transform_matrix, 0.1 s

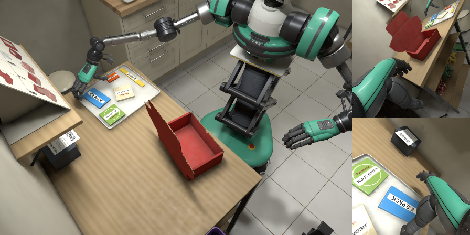R 644 -543 889, -1 1 -100, 100 -4 -1, 96, tips 15 -36 106, 21 130 107, 4 130 108, -13 130 105, -31 125 83. L 433 333 987, 17 -19 -97, -62 75 -25, 83, tips 15 2 124, 21 -96 126, 4 -95 126, -12 -96 121, -28 -97 106. Base. Camera 1070 293 1785, -47 -38 -80, -60 80 -3
right matrix: 0.041 0.999 -0.013 0.644 0.999 -0.041 0.011 -0.543 0.010 -0.014 -1.000 0.889; gripper: 0.096; thumb: 0.015 -0.036 0.106; index: 0.021 0.130 0.107; middle: 0.004 0.130 0.108; ring: -0.013 0.130 0.105; little: -0.031 0.125 0.083
left matrix: -0.769 -0.616 0.168 0.433 -0.639 0.747 -0.186 0.333 -0.011 -0.250 -0.968 0.987; gripper: 0.083; thumb: 0.015 0.002 0.124; index: 0.021 -0.096 0.126; middle: 0.004 -0.095 0.126; ring: -0.012 -0.096 0.121; little: -0.028 -0.097 0.106
base: 0.000 0.000 0.000

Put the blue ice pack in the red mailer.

right matrix: 0.041 0.999 -0.010 0.644 0.999 -0.041 0.006 -0.543 0.006 -0.010 -1.000 0.884; thumb: 0.015 -0.034 0.108; index: 0.021 0.127 0.109; middle: 0.004 0.128 0.110; ring: -0.013 0.128 0.107; little: -0.030 0.123 0.086
left matrix: -0.770 -0.616 0.168 0.433 -0.639 0.747 -0.186 0.333 -0.011 -0.250 -0.968 0.988; thumb: 0.015 0.003 0.124
base: 0.000 0.000 0.001
